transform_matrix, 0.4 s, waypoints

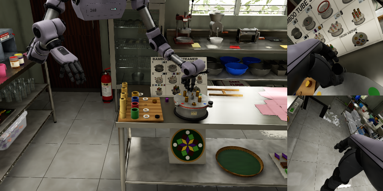R 481 -310 413, 0 0 -100, 82 57 0, 96, tips 15 -12 123, 26 105 124, 5 106 125, -16 106 122, -40 102 103. L 287 505 120, 0 0 -100, 98 -19 0, 36, tips 15 -21 124, 23 -72 125, 5 -71 125, -11 -40 66, -27 -38 59. Base. Camera 1518 -524 806, -79 43 -43, 48 88 0
right matrix: -0.571 0.821 -0.001 0.481 0.821 0.571 0.002 -0.310 0.002 0.000 -1.000 0.413; gripper: 0.096; thumb: 0.015 -0.012 0.123; index: 0.026 0.105 0.124; middle: 0.005 0.106 0.125; ring: -0.016 0.106 0.122; little: -0.040 0.102 0.103
left matrix: 0.187 0.982 -0.001 0.287 0.982 -0.187 -0.002 0.505 -0.002 0.000 -1.000 0.120; gripper: 0.036; thumb: 0.015 -0.021 0.124; index: 0.023 -0.072 0.125; middle: 0.005 -0.071 0.125; ring: -0.011 -0.040 0.066; little: -0.027 -0.038 0.059
base: 0.000 0.000 0.000

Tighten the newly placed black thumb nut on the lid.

left matrix: 0.557 0.830 -0.002 0.287 0.830 -0.557 -0.001 0.505 -0.002 -0.001 -1.000 0.120; gripper: 0.023; thumb: 0.015 -0.028 0.124; index: 0.023 -0.065 0.125; middle: 0.005 -0.065 0.125
